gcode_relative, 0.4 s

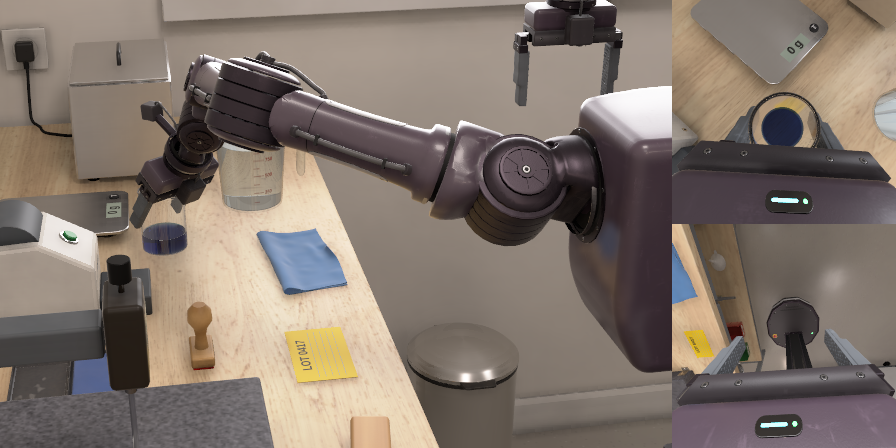R 371 61 286, 0 0 -100, 0 -100 0, 110. L 592 612 62, 46 35 -82, 60 -80 0, 69. Camera -1002 606 752, 90 -15 -41, -17 -99 -1

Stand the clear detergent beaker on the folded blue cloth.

T1 G91 G1 X-0.1 Y0.1 Z0.0
T2 G91 G1 X-10.7 Y-28.6 Z26.8 A0.1 B-0.2 C-1.9 S60.4
